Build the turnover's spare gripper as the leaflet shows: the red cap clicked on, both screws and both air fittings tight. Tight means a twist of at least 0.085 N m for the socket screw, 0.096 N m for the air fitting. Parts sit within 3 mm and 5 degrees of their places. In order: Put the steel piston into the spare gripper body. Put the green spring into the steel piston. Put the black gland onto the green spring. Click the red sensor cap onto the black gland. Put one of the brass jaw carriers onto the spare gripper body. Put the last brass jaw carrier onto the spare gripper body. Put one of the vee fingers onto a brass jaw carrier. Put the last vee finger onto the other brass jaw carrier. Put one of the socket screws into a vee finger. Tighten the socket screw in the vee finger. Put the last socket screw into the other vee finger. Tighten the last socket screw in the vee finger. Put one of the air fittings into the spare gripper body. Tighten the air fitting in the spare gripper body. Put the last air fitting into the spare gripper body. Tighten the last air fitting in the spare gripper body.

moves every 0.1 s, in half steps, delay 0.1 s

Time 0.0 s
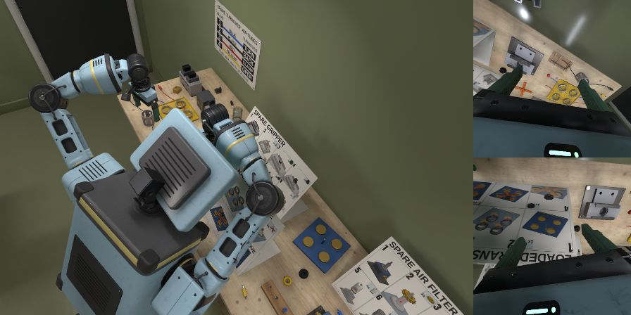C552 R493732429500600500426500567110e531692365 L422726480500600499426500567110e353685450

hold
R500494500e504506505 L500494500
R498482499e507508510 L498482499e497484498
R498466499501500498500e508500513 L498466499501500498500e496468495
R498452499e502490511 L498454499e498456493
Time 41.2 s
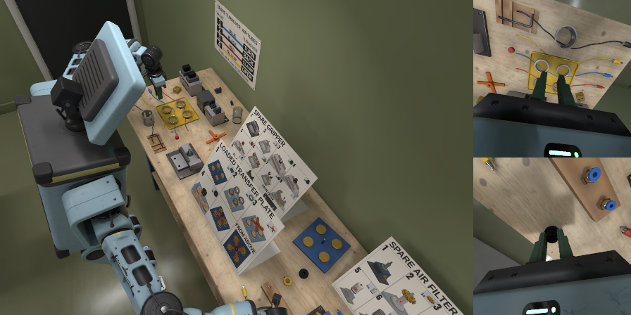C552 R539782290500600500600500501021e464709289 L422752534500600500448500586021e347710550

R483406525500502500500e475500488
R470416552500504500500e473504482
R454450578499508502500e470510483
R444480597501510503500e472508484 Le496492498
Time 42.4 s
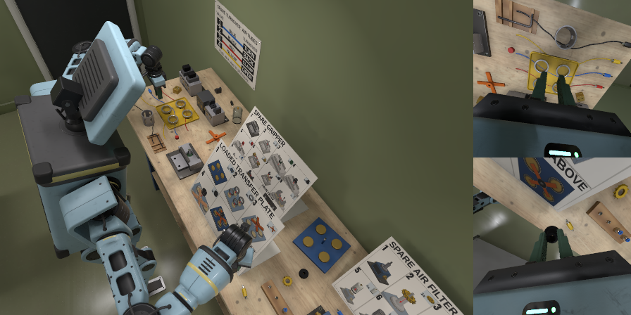C552 R508762344501600499599499483021e459709286 L422752534500600500448500585021e347710550

R436502609503512504500
R436502609502512501500
R436500609502510501500e572480557
R434500608501510503500e579474571
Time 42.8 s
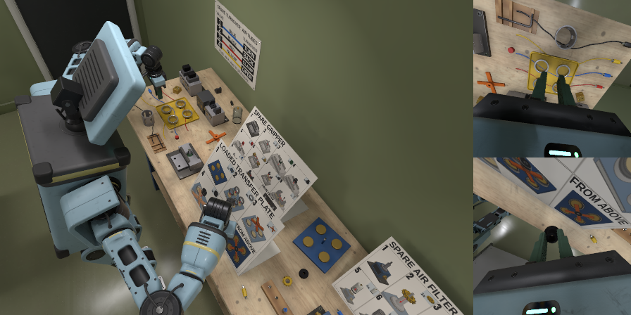C552 R496762364501600500597499475021e469708293 L422752534500600500448500585021e347710550

R437500607500510500500
R437504607500510500500
R438498605502510501500
R436500605501512503500e564478624
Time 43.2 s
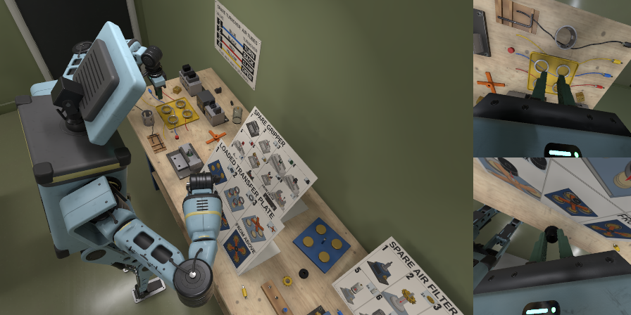C552 R482763388501600499595499468021e487702312 L422752534500600500448500585021e347710550

R438500605502512501500e553478634
R437500607502510501500e541482640
R438502605501510503500e529490643
R438500605502510501500e515490643
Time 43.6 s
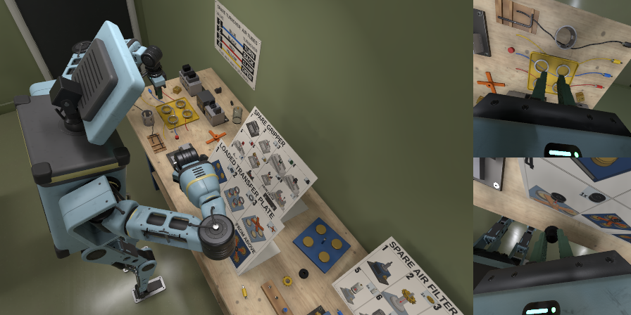C552 R467763414500600500592500460021e500697349 L422752534500600500448500585021e347710550

R441500598502510501500e501494631
R448498588502510501500
R459500571500508500500
R468500551
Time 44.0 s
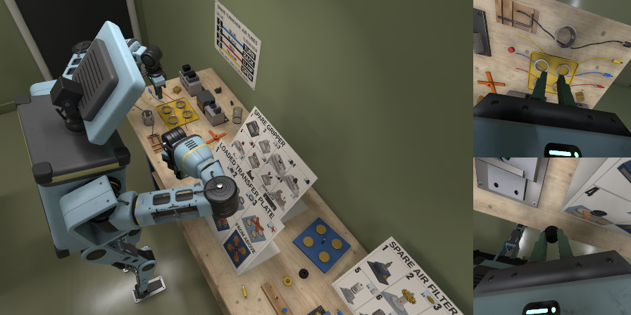C552 R455762434500600500588500453021e499696375 L422752535500600500448500585021e347710550

R484498528502502501500
R497500507
hold
hold
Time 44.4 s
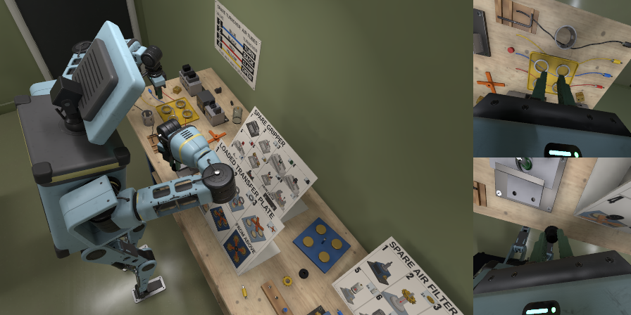C552 R452762440500600500587500451021e498697379 L422752535500600500448500586021e347710550

R500500500
hold
B500502500
B500507500
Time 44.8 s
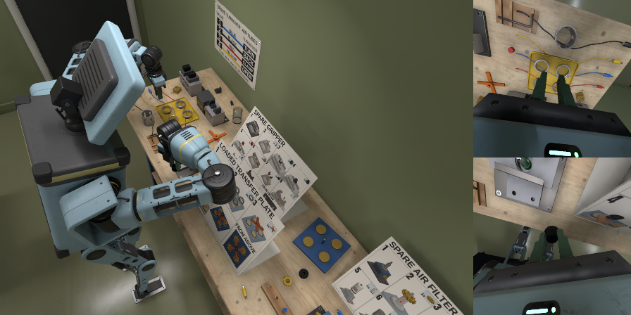C552 R452762439500600500588500452021e498697379 L422752535500600500448500586021e347710550

B500515500
B499523500
B499529500
B499531499
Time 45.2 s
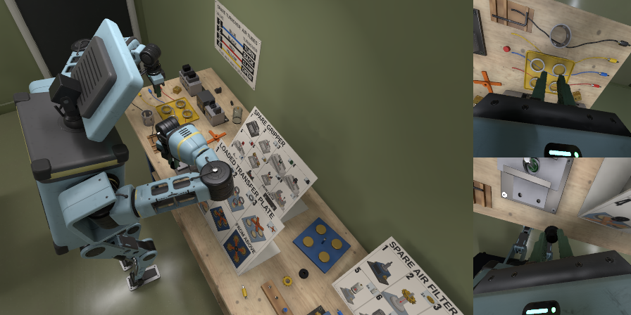C552 R448763445500600500588500452021e493697387 L418752541500600501448500585021e342710558

B500530499
B500526500
B500521500
B499514500
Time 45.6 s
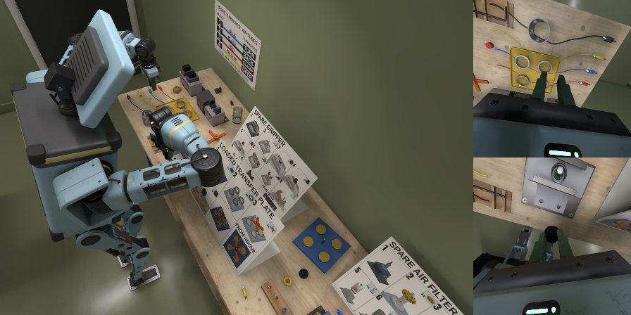C552 R441762457500600500587500452021e487697397 L411752552500600500448500586021e336710568

B499506500
hold
hold
hold
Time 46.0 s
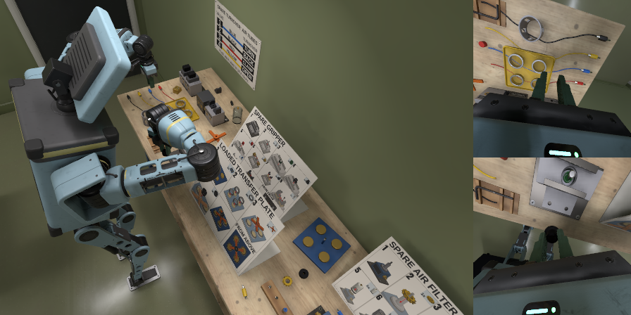C552 R440762458500600500587500451021e486697398 L410752553500600500448500586021e335710569

hold
hold
hold
hold
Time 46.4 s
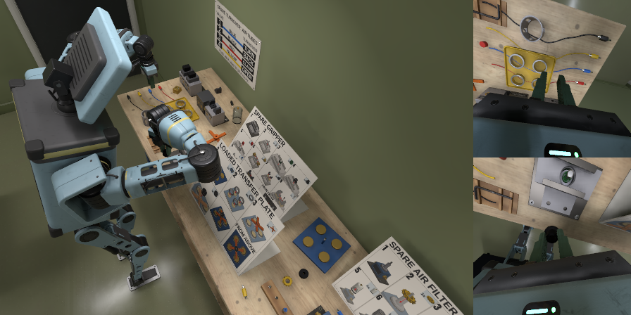C552 R440762458500600500587500452021e486697398 L410752553500600500448500586021e335710569

R520500510500512500500
R542500524500528500500
R562500537500540500500
R575500543500548500500
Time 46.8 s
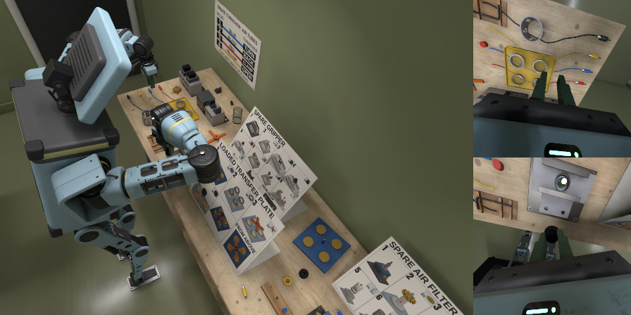C552 R446762462500600500580500440021e486697397 L410752553500600500448500586021e335710569

R575502543500550500500
R567506537501544498500
R545512526501530498500
R524518514501516498500
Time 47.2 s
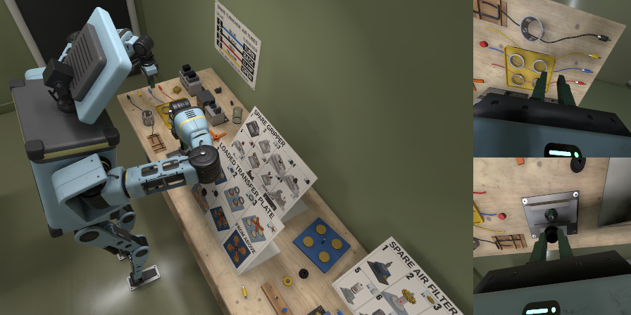C552 R461764470500600500555500416021e486699399 L410752553500600500448500586021e335710569

R508514506
R502506501
hold
hold
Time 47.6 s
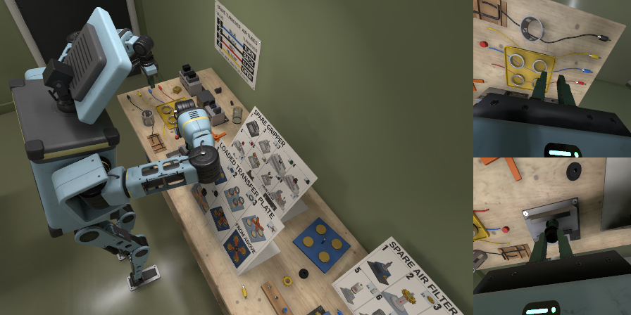C552 R463766471500600500551500414021e486700399 L410752553500600500448500586021e335710569

R498508499
R498518499
R500528500
R500530500
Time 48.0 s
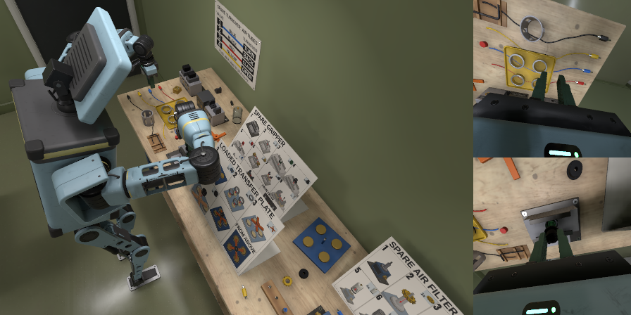C552 R463770471500600500551500414021e486702399 L410752553500600500448500586021e335710569

R500524500
R500514500
R500506500
hold
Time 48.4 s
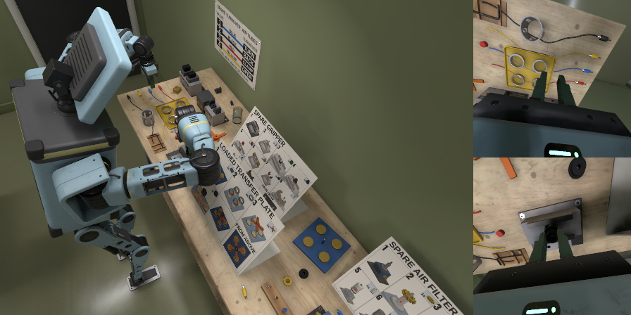C552 R463773471500600500551500414021e486704400 L410752553500600500448500586021e335710569

hold
R500502500
R500504500499500502500e499496502
R500506500
R502506501
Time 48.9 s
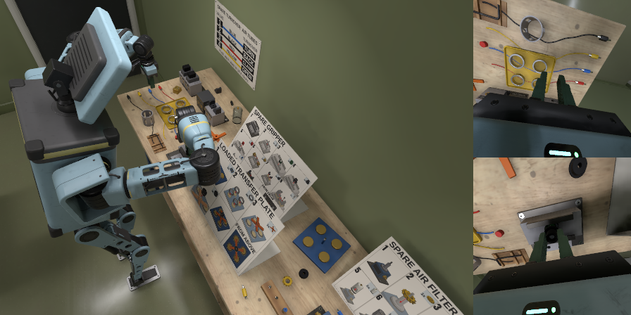C552 R462774471500600500552500414021e486704400 L410752553500600500448500586021e335710569

R500512500
R500516500
R500514500
R499510502
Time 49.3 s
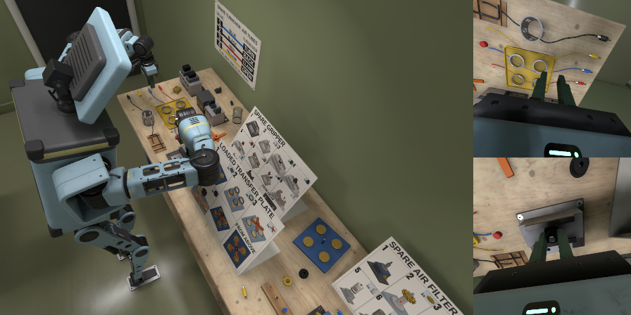C552 R463777471500600500551500414021e486705400 L410752553500600500448500586021e335710569

R499510502
R500510500
R500508500
hold
